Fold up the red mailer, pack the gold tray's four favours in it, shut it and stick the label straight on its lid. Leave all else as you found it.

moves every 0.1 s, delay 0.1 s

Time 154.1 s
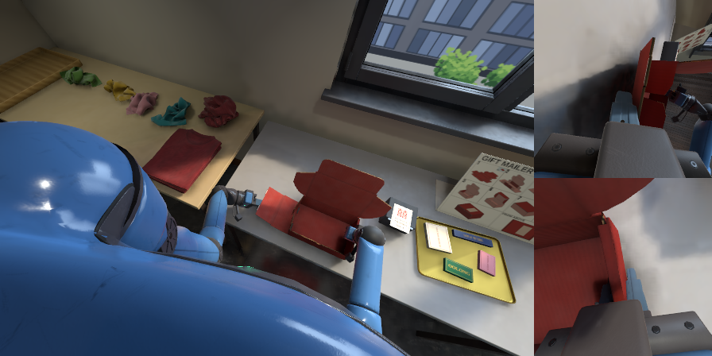C558 R593724308510596527591502459013e559655219 L506719343590544497543412480000e459654275

R500511500498500497500 L510494501
L511495500499502501500
L512496499
L513496499499502501500
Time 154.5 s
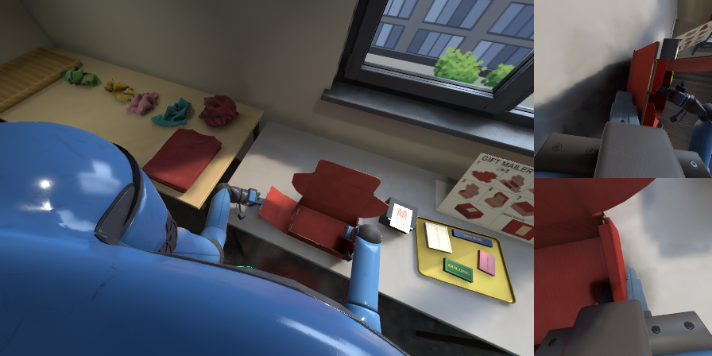C558 R593724308513596526591499459013e559655220 L510716343589546494544413479000e460654274

L514495498499502501500
L515495498499502500500
L515496497498502500500
L515496498498502501500
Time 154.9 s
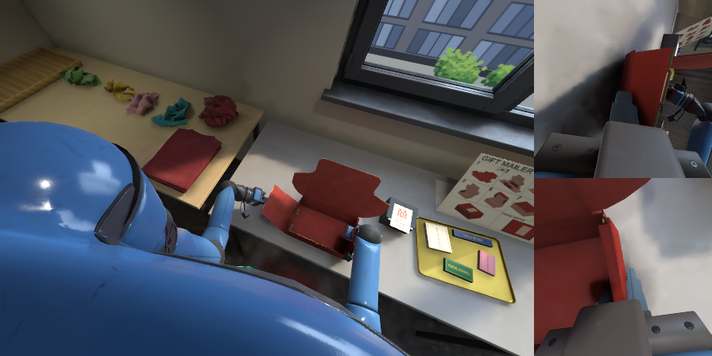C558 R593724308513596526591499459013e559655220 L515714341588547492544413479000e460654274

L515497499499502501514
L514497498499501500509
L513496497500501500515
L512497496
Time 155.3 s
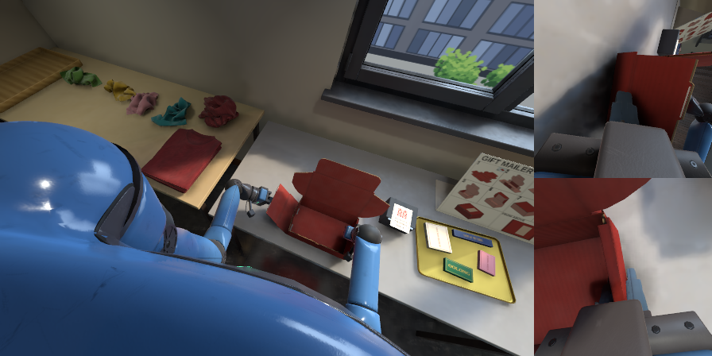C558 R593724308513596526591499459013e559655220 L520712340587547488544413480000e461654274

L511497496500500501515
L511497496
L511496497500500501523
L511495497500500501500
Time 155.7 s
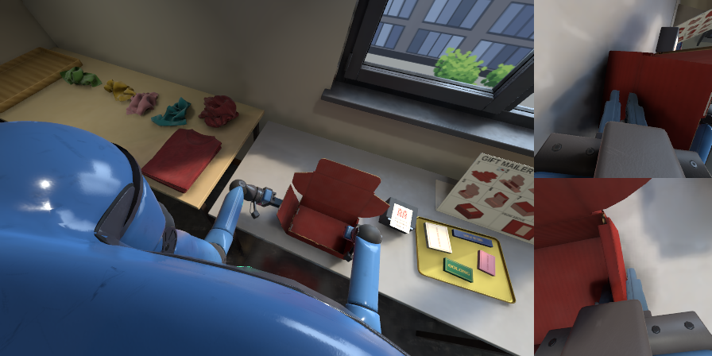C558 R593724308512596526591500459013e559655220 L525710338587548488545413479027e461655271

R500512500498500499500 L511495497500500501508
L510495497501500501500
L510494498501500501508
L509494498500500501500
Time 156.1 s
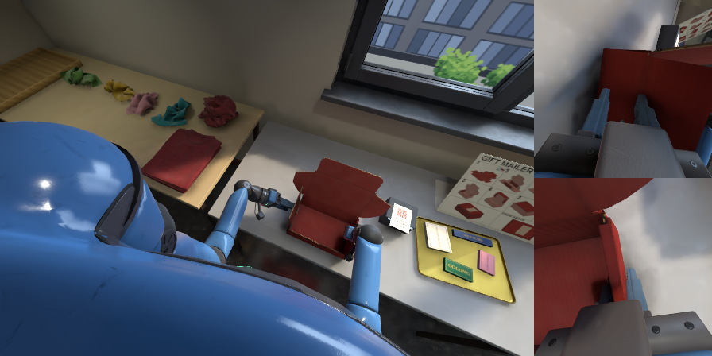C558 R593724309510596527591502459014e559655220 L529708336586551489548415478038e461655269

L508495498500500501506
L508496498500500501500
R499511499 L510498497500500501505
L511500496
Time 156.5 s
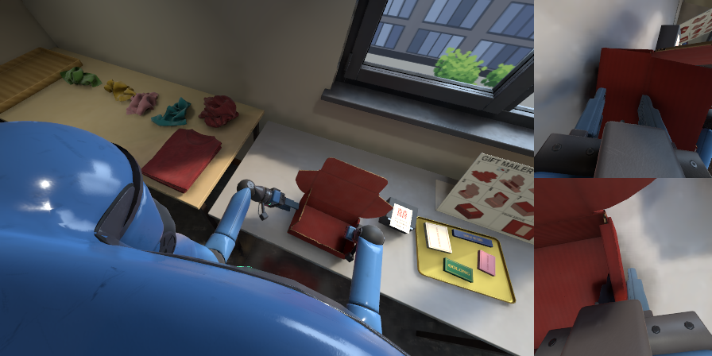C558 R593724308510596527591503459016e559655220 L532706335584553490550416477049e461655267

L512502495
L513503495
R497511500 L513503495
L512504495500501501500
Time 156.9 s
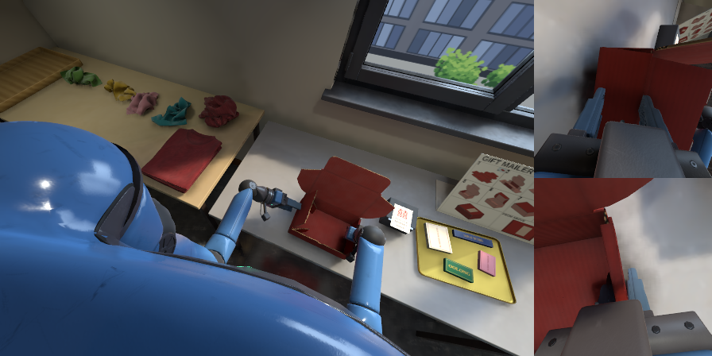C558 R594724308509596527591503459017e559655219 L534705334585552490549416477051e462655266

L512505495
hold
hold
L509505496
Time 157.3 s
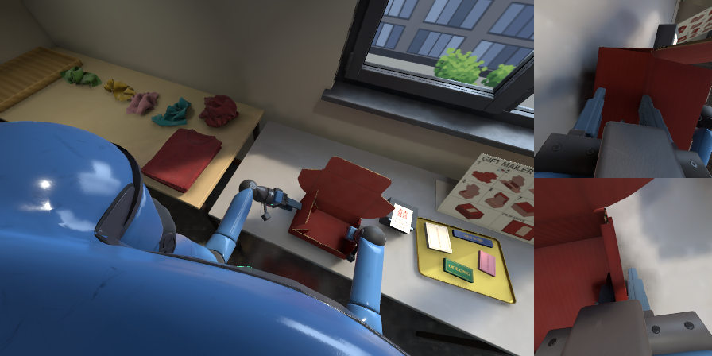C558 R594724308509596527591503459017e560655219 L535705334585552490549416477051e462655266

L507505497
L506504497
L504504498
L502503499
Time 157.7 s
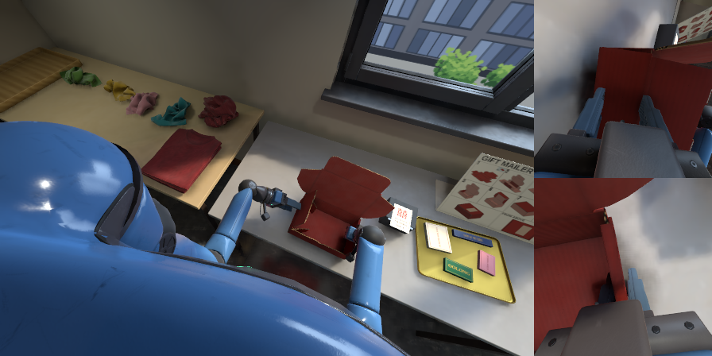C558 R593724308509596527591503459017e559655219 L533705334584553490549416477052e461655266

L500502501
L499501502
L499501502
L500501502
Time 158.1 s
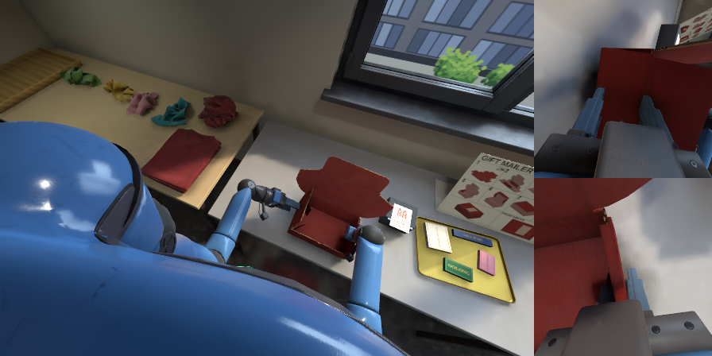C558 R593724308509596527591503459016e559655220 L532705335584553490550417477052e461655266

hold
hold
hold
hold
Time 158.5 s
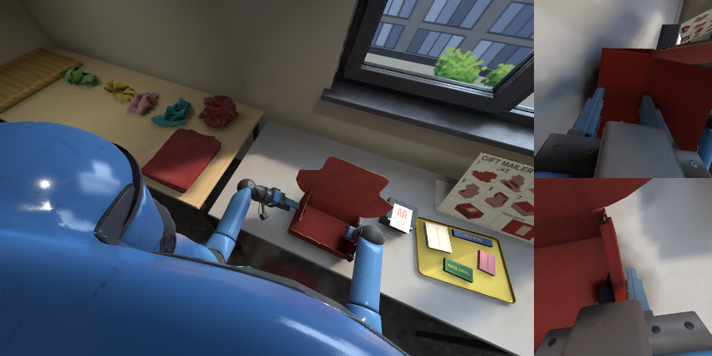C558 R593724308510596527591502459016e559655220 L532706335584554490551417477052e461655267

hold
hold
hold
L500499501
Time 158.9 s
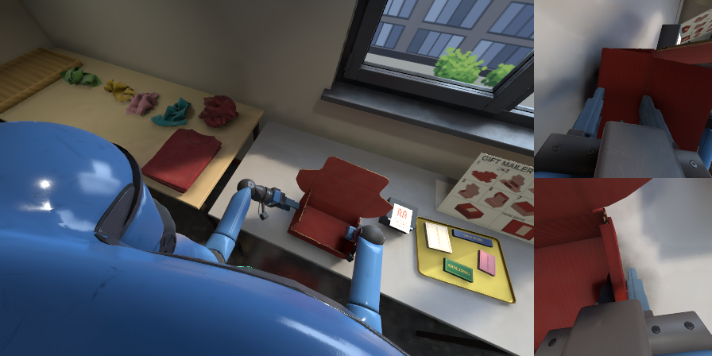C558 R593724308510596527591503459016e559655220 L532706335584554490551417476052e461655267

L498498502
L497498503
L497498503
L496499504
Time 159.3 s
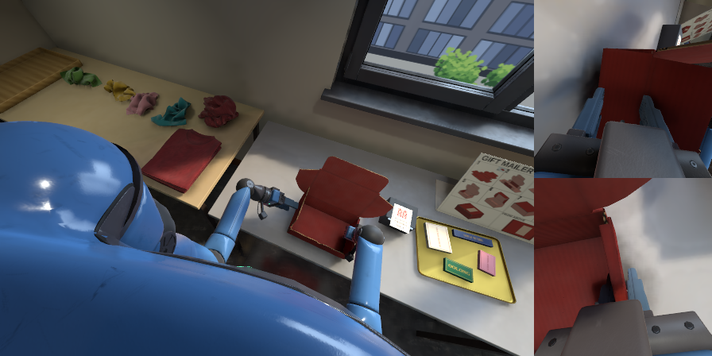C558 R593724308509596527591503459016e559655220 L530705335584554490551417476053e461655267

L496499504
L496498504
L497498503
hold
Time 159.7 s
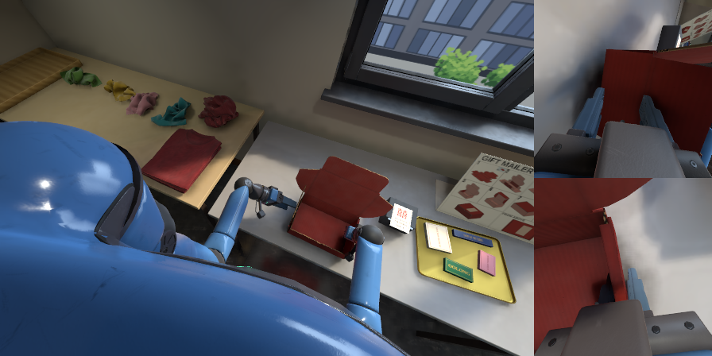C558 R593724309509596527591503459016e559655220 L529705336584554490551417476053e461655267

hold
hold
L499503501499500499491
L498507501499500499479
L498509502
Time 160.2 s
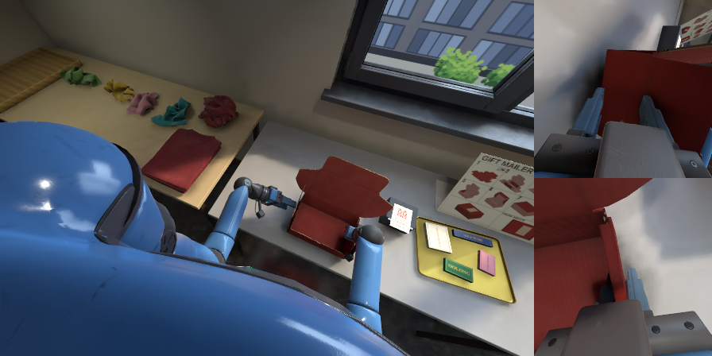C558 R593724309510596527591502459016e559655220 L528706336584554490550417477053e461655268

L497510502499500499469
L496509503
L495509503499500499487
L494509504499500498500
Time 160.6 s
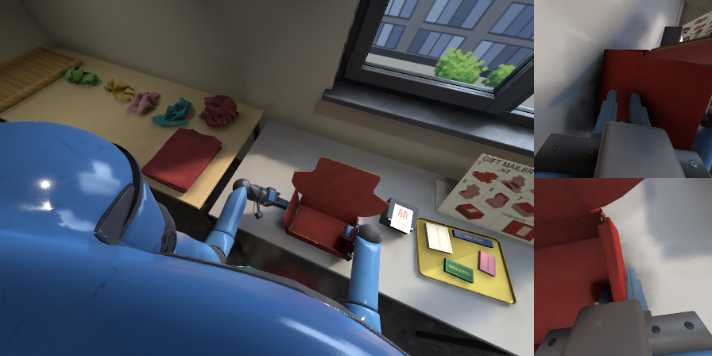C558 R593724309512596526591500459013e559655220 L527709337584552489549416477020e462655269

L494511504499499498493
L493508505499499499500
L493507505499500499500
L492504506
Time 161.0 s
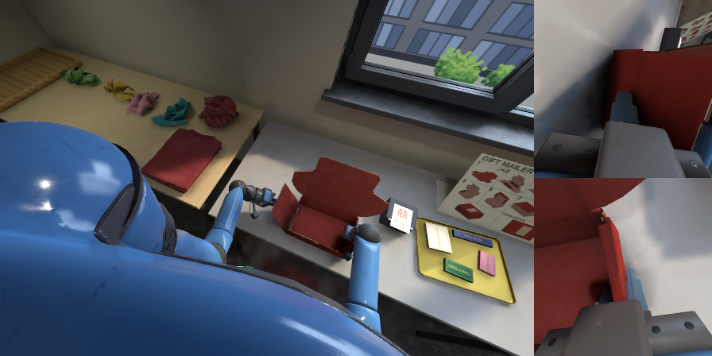C558 R593724309512596526591500459013e559655220 L523712338586549489546414479000e462654272

L492504505
L491503505499500499500
L491502505
L492501505
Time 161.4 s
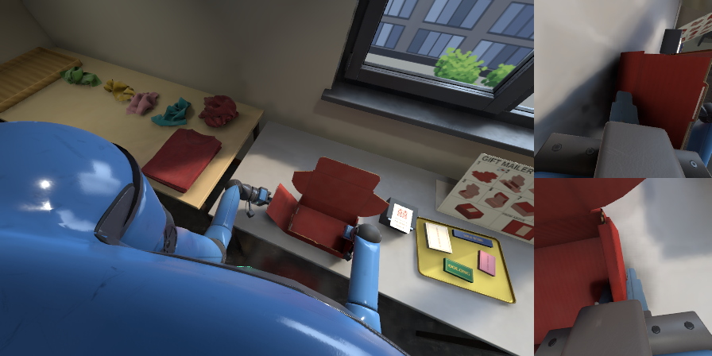C558 R592724309512596526591500459013e559655220 L518714341587547488544413480000e461654276

L494501504
L497501503500500500500
hold
hold
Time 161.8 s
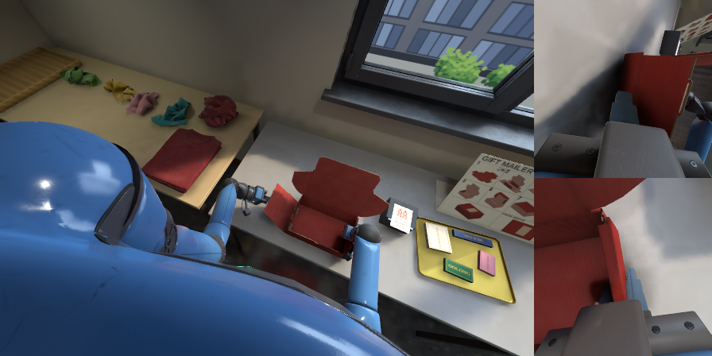C558 R593724309512596526591500459013e559655220 L515714342588547488544413479000e461654277

hold
hold
hold
L502500500
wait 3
R502510498 L498497502
R501511500 L495494503
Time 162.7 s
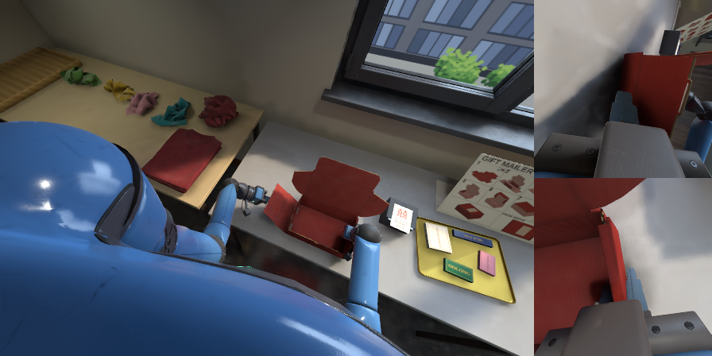C558 R593724309512596526591499459013e559655220 L515714342588547488544413479000e461654277

R501511501 L496491503
R501511502 L500490502
L503490501
L505490501499499500514
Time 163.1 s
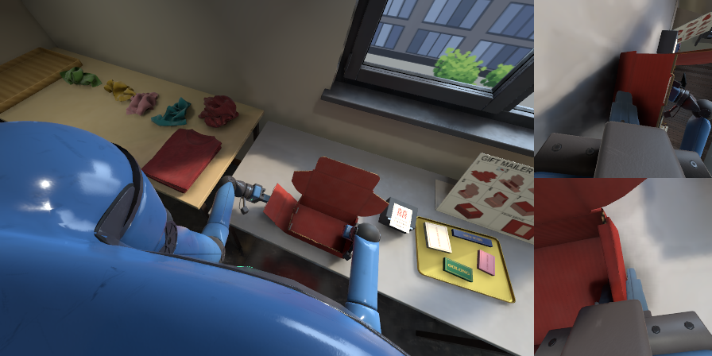C558 R592724310512596525591499459013e559655221 L514710343587547488544413479000e460654276

L507490500500500500507
L508491499500500500510
L510494497
L512495496499500500514
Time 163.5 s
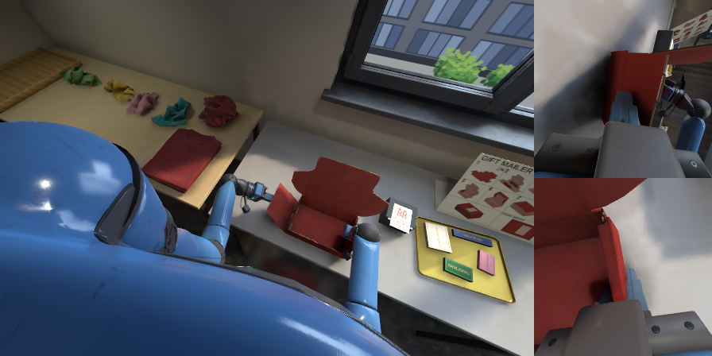C558 R592724309512596525591499459013e559655221 L516705342587547489544413479004e461654273

L513496496
L514498497500500500521
L514499497501500501500
L514499497501500501508
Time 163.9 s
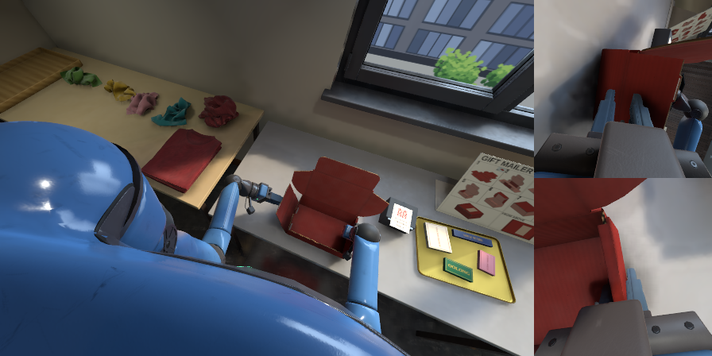C558 R592724309512596525591499459013e559655221 L521703340587547489544413480025e461655271

L513501496500500501500
L513501496500500501506
L512502497500500501500
L512503497500500502506
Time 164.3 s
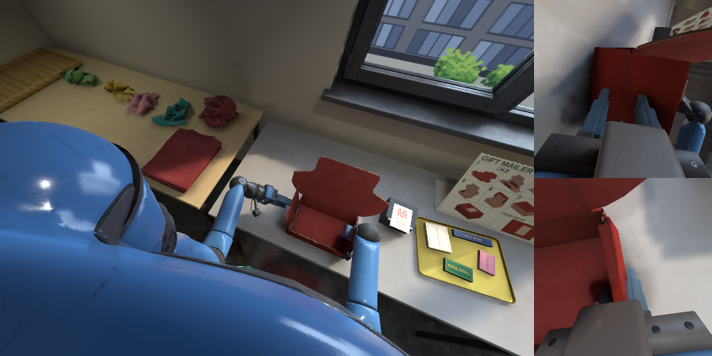C558 R592724309512596525591499459013e559655221 L527703337587549489546414479040e461655268

L512504497500500502500
L511503497501500502505
L510503497501500502500
L510502497501500502505
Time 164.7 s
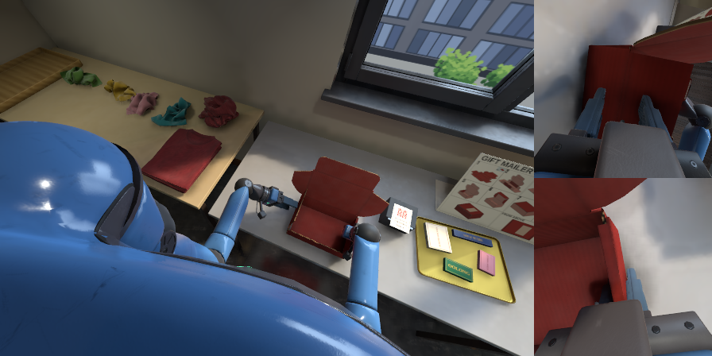C558 R592724309512596525591499459013e559655221 L531704335585552490549415478050e461655267

L510502497
L509503498500501501500
L508504498
L508504498500500501500
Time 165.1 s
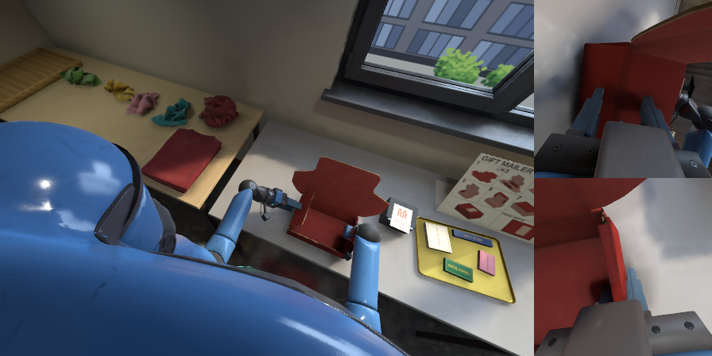C558 R592724309512596526591499459013e559655221 L534704334584553490550416477055e461655266

L507504498
L506504499500500501500
hold
L503502501
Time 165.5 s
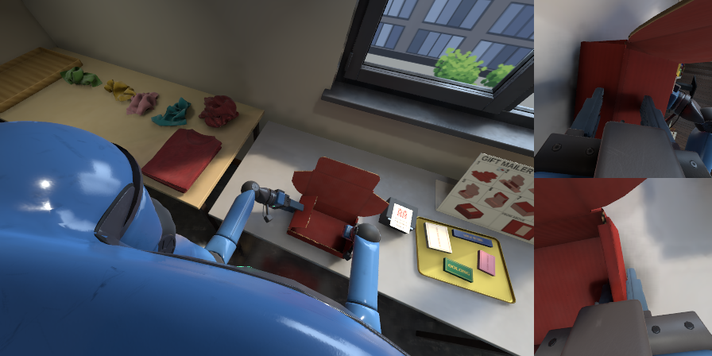C558 R592724309512596525591499459013e559655221 L536705333584554491551417476055e461655266

hold
hold
L503503501500500503505
L503505501501500505500
L504505501502500505500
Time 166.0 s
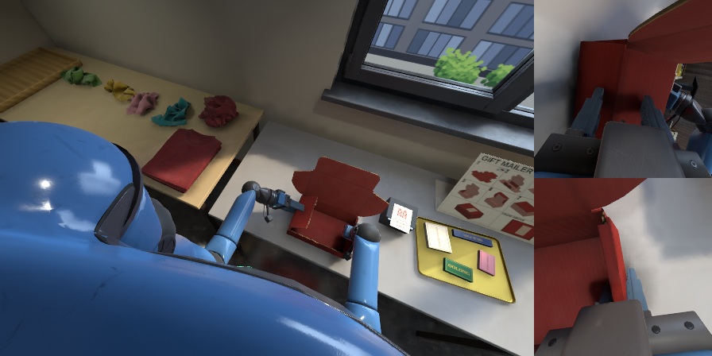C558 R592724309512596525591499459013e559655221 L537705333582556491553419476055e461655266

L504506501503500506500
L504506501503500507500
L504506501503500507500
L503507501504500508500
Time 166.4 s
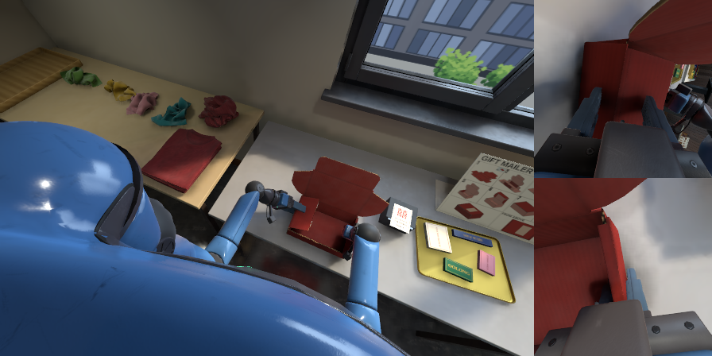C558 R592724309512596525591499459013e559655221 L537707332578562493559424473060e461655265

L503507501504499508500
L503507501504499508500
L503508501505499509496
L503509501505499510500
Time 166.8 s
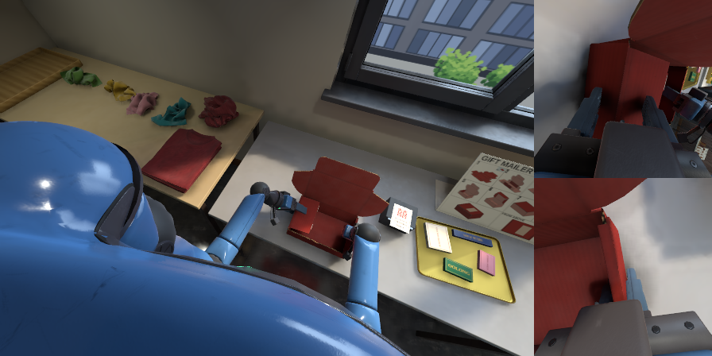C558 R592724309512596525591499459013e559655221 L538709332570571498567433469060e461655264

L503509501505499510492
L502509501505500510500
L503510501505500510494
L502512501506499510500
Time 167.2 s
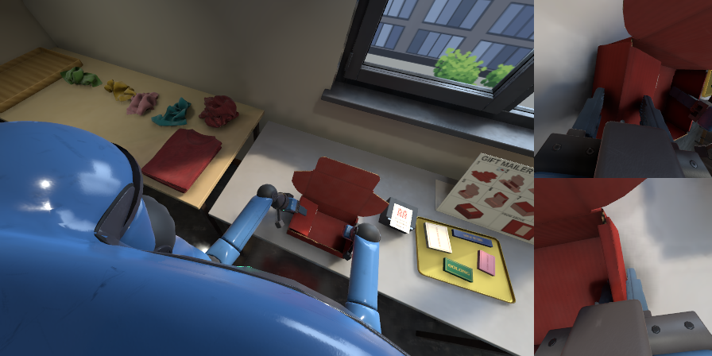C558 R593724310512596525591499459013e559655221 L538712332558582506578448464050e461655263

L502513501506499510495
L502513501505499509500
L503513501505500508495
L502513501504500507500
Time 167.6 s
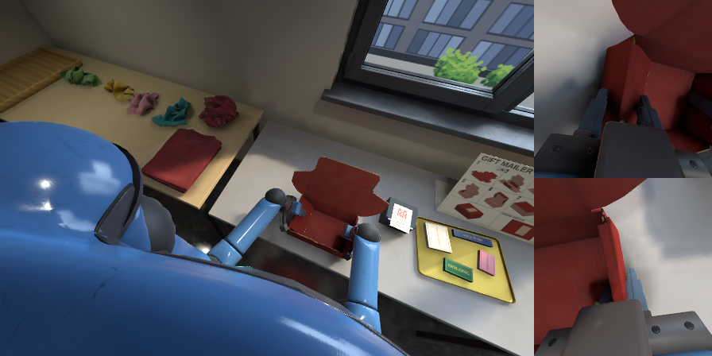C558 R592724310512596525591499459013e559655221 L538715332544588515585464461041e461655263

L502513501503500506495
L502513501503500505500
L503513501503500505500
L502513502502499504500
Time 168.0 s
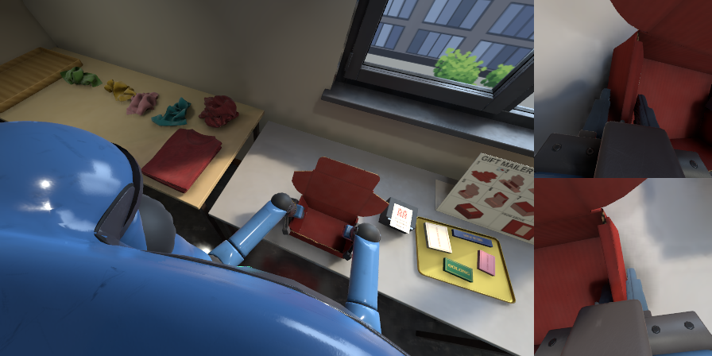C558 R593724310512596525591499459013e559655221 L538718332536591522588475459037e462655264

L501512502502499504495
L500511502502500504500
L501509502502500503489
L500507503502500505500
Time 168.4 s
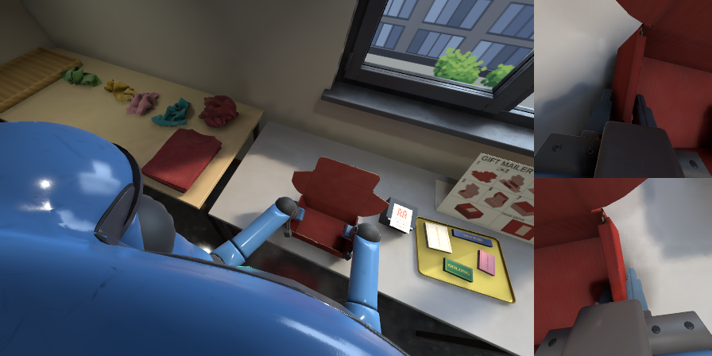C558 R592724309512596525591499459013e559655221 L537721332530592525589482459032e462655264

L500506503503500507490
L498506503503500509490
L496506504503500509490
L495506505503500508500
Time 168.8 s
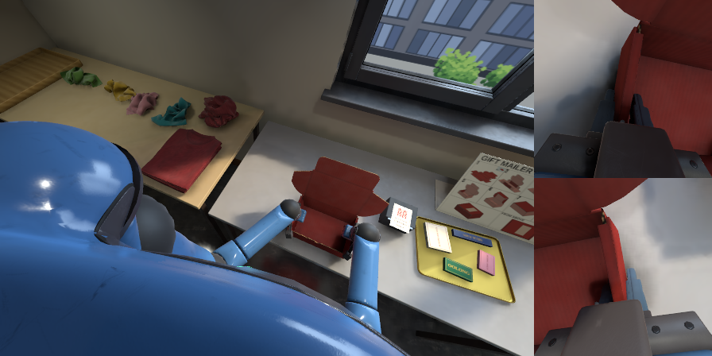C558 R592724310512596525591499459013e559655221 L536722333522593530591492458025e464655265

L495506505502500507500
L496507504502500506490
L497507504502499505490
L498507503501499504490
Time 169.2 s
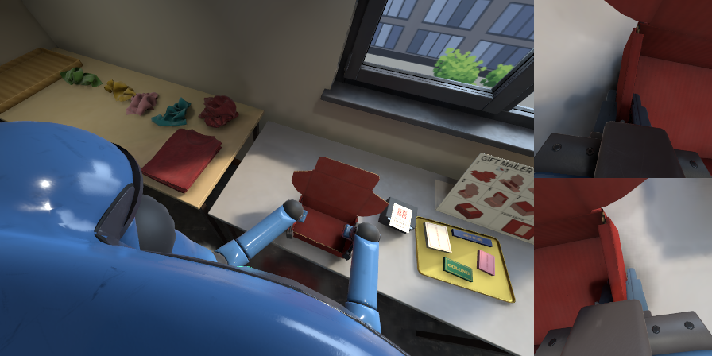C558 R592724310512596525591499459013e559655221 L535721333518593532591497458019e464655266

L498507503500500503491
L499507503500500503491
L499507503500500503492
hold
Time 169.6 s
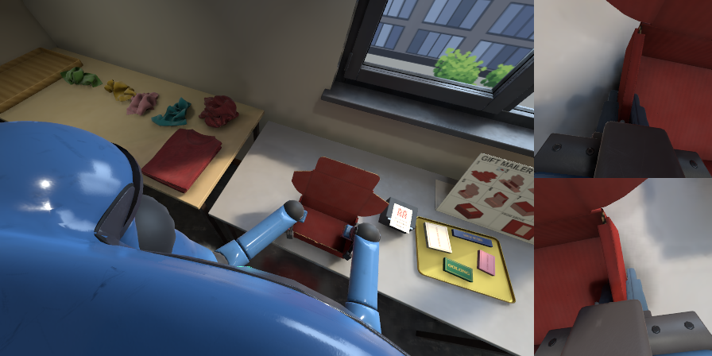C558 R592724310512596525591499459013e559655221 L535721334516593533591499459016e465655266

L499507503500500502515
L499506502500500502510
L500502502
L501499502499501501500
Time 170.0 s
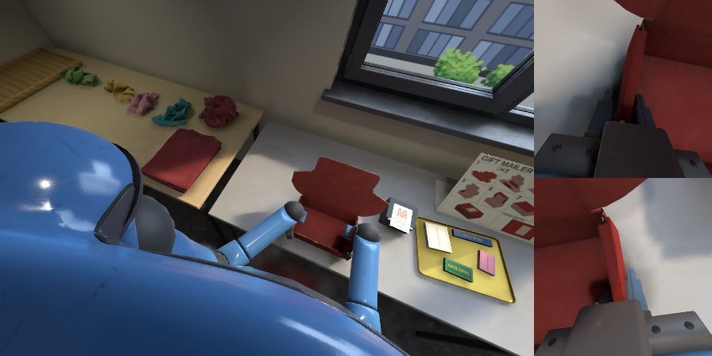C558 R592724309512596525591499459013e559655221 L535722333515593533591500459031e464655266

L501501502498500501500
L500504503497500502500
L500505503496500502500
L500506502496500502500
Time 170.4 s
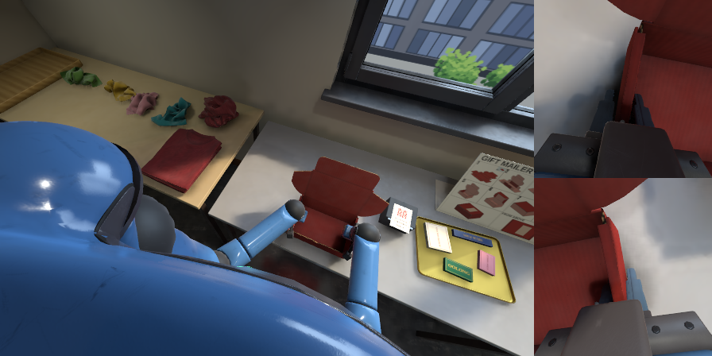C558 R592724310512596525591499459013e559655221 L535722334514594530591500458027e466655267

L500506502497500502500
L500505502498500502500
hold
hold
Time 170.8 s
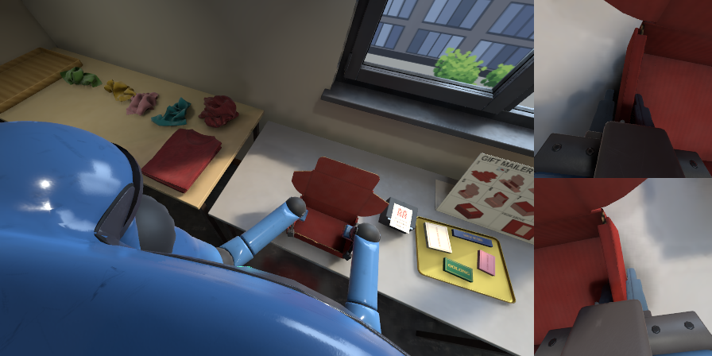C558 R592724310512596525591499459013e559655221 L535724333512596526591500458027e467654268

L500502502500500500473
hold
hold
hold
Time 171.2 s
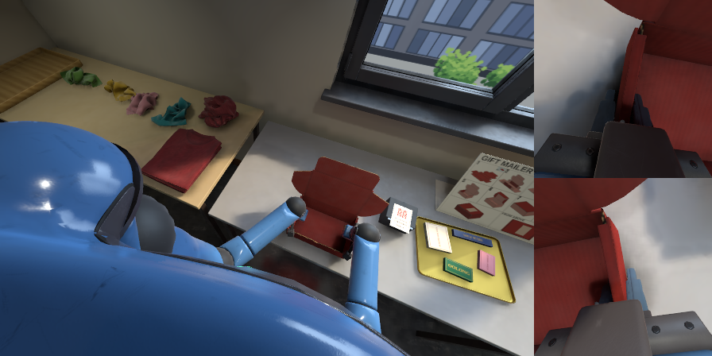C558 R592724310512596525591499459014e559655221 L535724333513596526591500458019e467654268

hold
R501510501
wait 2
L502503501501500500506
L502503501502500499500
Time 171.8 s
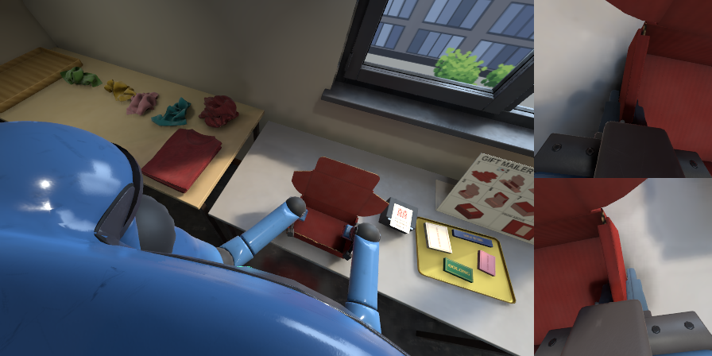C558 R592724309512596525591499459013e559655221 L535724334512596526591500458013e468654268

L502504502503500498500
L503504502504500498500
L503504501504500498500
L503504501505500497506
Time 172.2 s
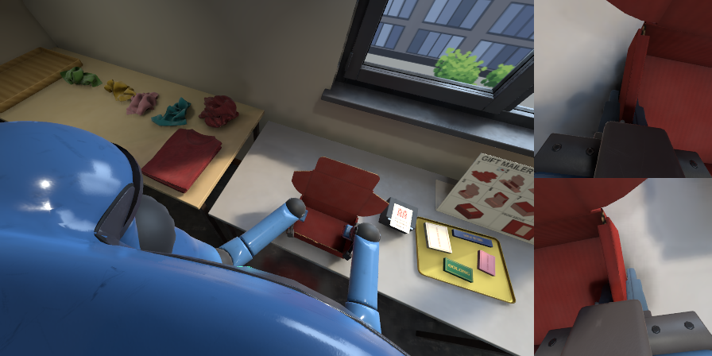C558 R592724310512596525591499459013e559655221 L535724334513595529591501459014e467655268

L503505500505500498500
L502505500505500498500
L502506499505500498500
L502507499504501498500
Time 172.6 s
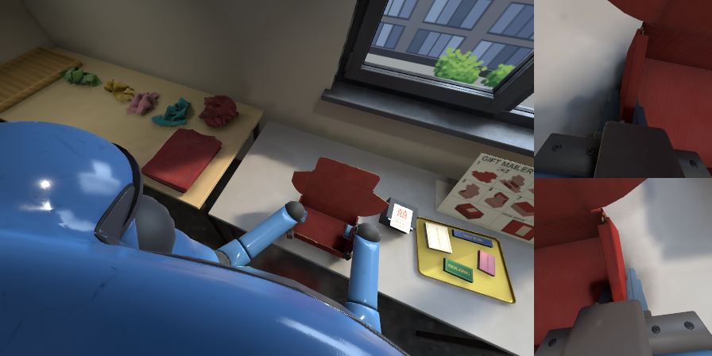C558 R593724309512596525591499459013e559655221 L535724334515592535591501459014e465655266

L502509499
L502511499503500498500
L502513500
L502514500
